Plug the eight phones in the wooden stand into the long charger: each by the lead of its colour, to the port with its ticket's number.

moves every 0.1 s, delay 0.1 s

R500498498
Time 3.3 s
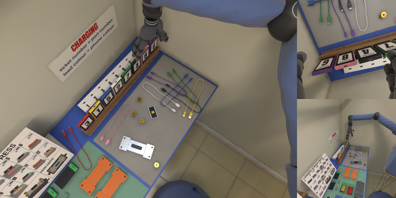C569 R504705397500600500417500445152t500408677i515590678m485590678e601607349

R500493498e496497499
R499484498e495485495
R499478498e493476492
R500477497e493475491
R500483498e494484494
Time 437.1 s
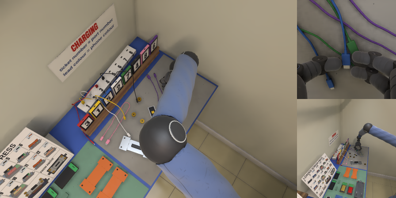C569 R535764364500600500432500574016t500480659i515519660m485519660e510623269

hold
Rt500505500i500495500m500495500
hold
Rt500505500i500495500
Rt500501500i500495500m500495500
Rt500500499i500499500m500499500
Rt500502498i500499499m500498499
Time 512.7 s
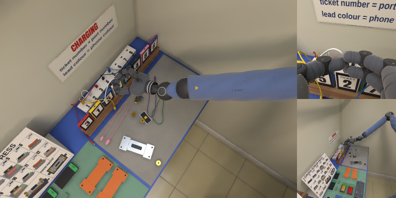C569 R462711359415535539542503591000t500486659i515504659m485513661e611604299

R490507506
R494505504501501502500
hold
hold
hold
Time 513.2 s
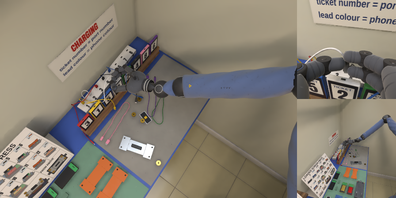C569 R458715362413530539542502591000t500486659i515504659m485513661e608610302

hold
hold
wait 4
R502501495496505492500
R503503493493509485500
R502500493495507488500
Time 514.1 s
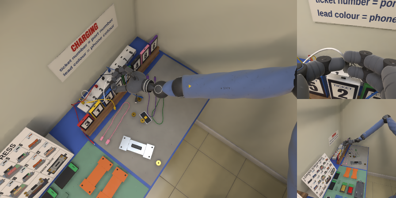C569 R458716361417538542546503589000t500486659i515504659m485513661e607605299

R500500497498503495500
R499502500
R500502501
R501501499502500503500
R503500497505500506500
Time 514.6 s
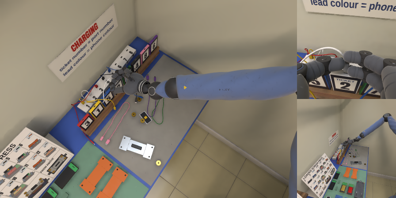C569 R458718361422545544550502586000t500486659i515504659m485513661e606605299

R504501497506500508500
R504502497506500509500
R503504497505500507500
R502505498503500504500
R501506498501500502500
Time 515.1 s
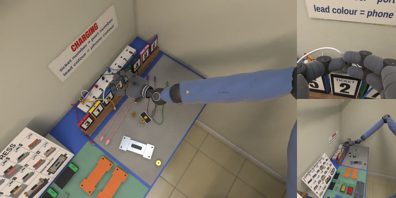C569 R459719359418530548550500586000t500486659i515504659m485513661e606610302

R501506498
hold
R500502499
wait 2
R500503499
R500504499
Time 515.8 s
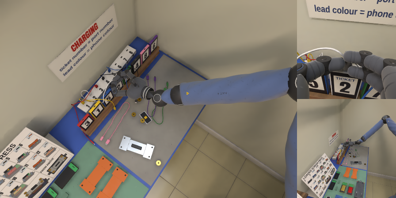C569 R459720359417529548550500586000t500486659i515504659m485513661e605611303

hold
hold
hold
hold
R500501499t500508495i500497498m500492495
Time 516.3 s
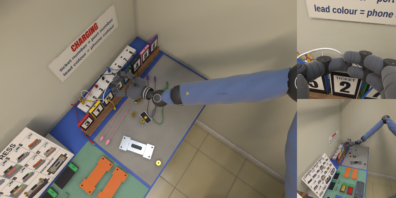C569 R459720359417529548550500586000t500486659i515504659m485513661e605611303

R501499499t500500498i500506500m500499497
Rt500492499i500516501m500507498
Rt500489500i500517501m500510499
R503497497t500490502i500516502m500510501
R507495495t500495501i500508501m500507501
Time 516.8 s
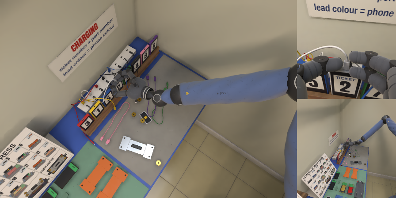C569 R459721359417530548550500586019t500478658i515519660m485520659e605611302

R512493491t500498500
R517491487499501499500m500501500
R520488485497502496500
R521485484495503493500
R518486486495503492500
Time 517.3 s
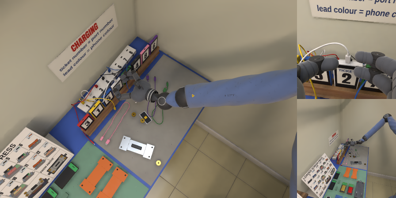C569 R467717354420534549552501585027t500475659i515524660m485524660e611600297

R512489490496502493500
R506495495
R502498499499500498500
hold
hold
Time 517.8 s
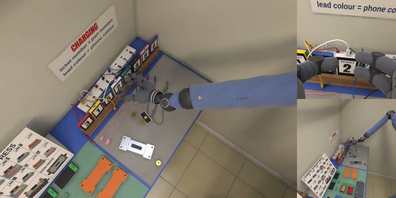C569 R471714351424543549554501584027t500474659i515524660m485524660e612594293

hold
hold
hold
R502497499
hold
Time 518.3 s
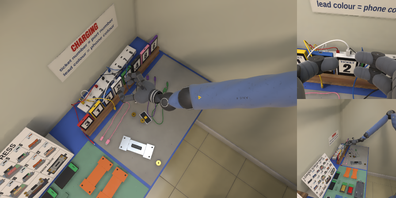C569 R471714350424543549554501584027t500474659i515524660m485524660e612594293

hold
hold
R506496499495502498500t500504500i500496500m500496500
R512493499489505496500t500502499i500498499m500499499
R521487499482509493500t500503500i500497500m500497500
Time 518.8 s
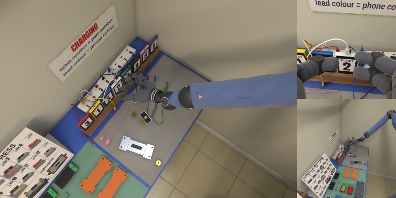C569 R474713350427548548557506582023t500477658i515522660m485522660e614591290

R528485499475513490500t500501500i500499500m500499500
R531483500472516488500t500502499i500498499m500498499
R531484502472519488500t500499500i500499500m500499500
R528489504472524491500t500501499i500498499m500498499
R525495505472530495500t500500501i500500501m500500501
